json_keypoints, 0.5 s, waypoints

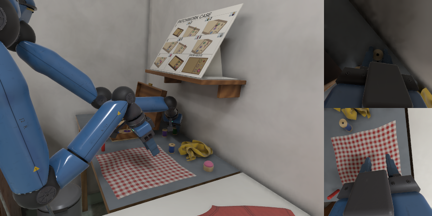R 489 -85 99, 50 0 -87, 0 -100 0, 44. L 784 215 39, 49 42 -77, 65 -76 0, 29. Base. Camera 185 -682 420, 47 85 -24, 88 -47 6
{"right": {"points": [429.3, -85.3, 203.1, 488.8, -53.1, 98.9, 488.8, -117.0, 98.8]}, "left": {"points": [725.7, 164.6, 131.6, 799.8, 196.2, 39.4, 768.2, 233.1, 39.4]}, "base": [0.0, 0.0, 0.000]}

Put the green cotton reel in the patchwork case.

{"right": {"points": [429.1, -85.3, 203.2, 488.6, -53.2, 99.0, 488.6, -117.1, 98.9]}, "left": {"points": [670.0, 118.4, 162.7, 732.8, 162.6, 70.0, 719.4, 177.5, 70.1]}}
